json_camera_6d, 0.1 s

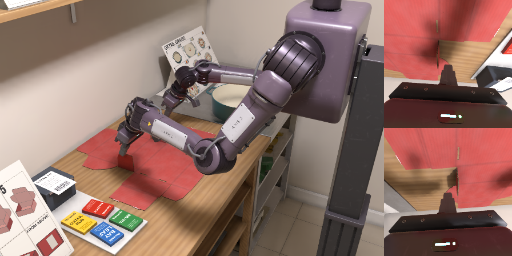R -105 -47 1675, -39 69 61, -46 42 -78, 0. L -241 83 1442, -39 69 61, -46 43 -78, 0. Base. Camera 885, 2 -87 -49
{"right": {"position": [-0.105, -0.047, 1.675], "rotation": [0.798, 0.583, -0.154, -0.461, 0.425, -0.779], "gripper": 0.000}, "left": {"position": [-0.241, 0.083, 1.442], "rotation": [0.796, 0.585, -0.154, -0.464, 0.427, -0.776], "gripper": 0.000}, "base": [0.000, 0.000, 0.000]}

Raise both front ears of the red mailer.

{"right": {"position": [-0.057, -0.038, 1.672], "rotation": [0.798, 0.583, -0.154, -0.461, 0.425, -0.779], "gripper": 0.000}, "left": {"position": [-0.209, 0.107, 1.412], "rotation": [0.797, 0.584, -0.154, -0.463, 0.427, -0.777], "gripper": 0.000}, "base": [0.000, 0.000, 0.000]}
